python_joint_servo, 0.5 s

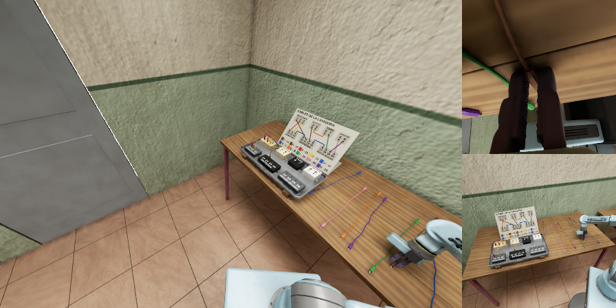R joints 101 81 67 88 150 -105 71, 251 -459 15, -22 36 -91, -86 -51 0, 9. Torso joints 584. Base. Camera 25 190 741, 76 5 -65, 6 -100 0
arm.servo_j([1.769, 1.413, 1.170, 1.534, 2.623, -1.838, 1.248])
arm.gripper.move(0.009)
torso.move(0.584)
base.move(0.000, 0.000, 0.000)

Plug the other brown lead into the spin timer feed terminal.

arm.servo_j([1.770, 1.392, 1.185, 1.534, 2.653, -1.863, 1.258])
arm.gripper.move(0.000)
torso.move(0.582)
